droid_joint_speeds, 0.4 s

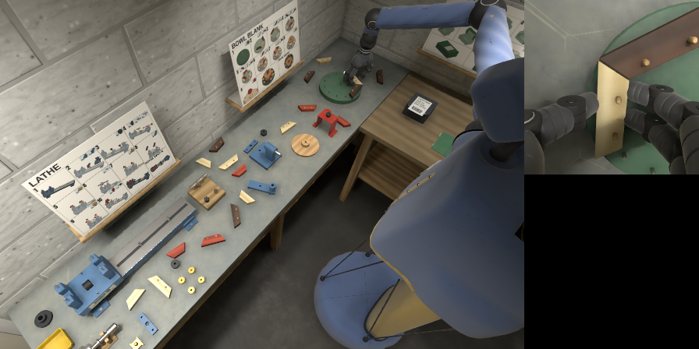R joints 105 63 -125 86 -69 9 44, 743 -644 901, -1 1 -100, 37 93 1, 23, tips 0 -23 175, 15 22 177, -15 22 177. Torso joints 753. Base. Camera 141 698 2106, 38 -38 -84, -71 -70 0

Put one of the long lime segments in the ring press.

[0.00, 0.00, 0.00, 0.00, -0.01, 0.00, 0.00, 0.84, 0.000, -0.068, 0.028, 0.000, 0.058, 0.020, 0.000, 0.054, 0.019, 0.000, 0.000, 0.000, 0.000]
